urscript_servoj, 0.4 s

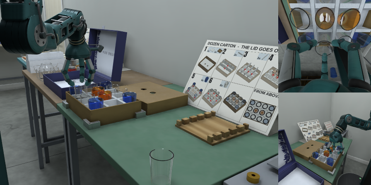R joints -32 -13 118 10 -66 165, 315 168 124, 0 0 -100, -68 -73 0, 48, tips 0 -32 152, 27 16 151, -28 16 152. Torso joints 826. Base. Camera -221 -672 363, 69 67 -28, 70 -71 0
servoj([-0.5640, -0.2251, 2.0600, 0.1723, -1.1566, 2.8718])
rq_move(173)
set_thumb([0.000, -0.032, 0.152])
set_index([0.027, 0.016, 0.151])
set_middle([-0.028, 0.016, 0.152])
set_torso([0.826])
set_base([0.000, 0.000, 0.0000])

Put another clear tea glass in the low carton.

servoj([-0.5663, -0.2304, 2.0155, 0.1748, -1.1048, 2.8636])
rq_move(198)
set_thumb([0.000, -0.025, 0.149])
set_index([0.020, 0.009, 0.148])
set_middle([-0.020, 0.009, 0.149])
set_base([0.000, 0.000, -0.0002])
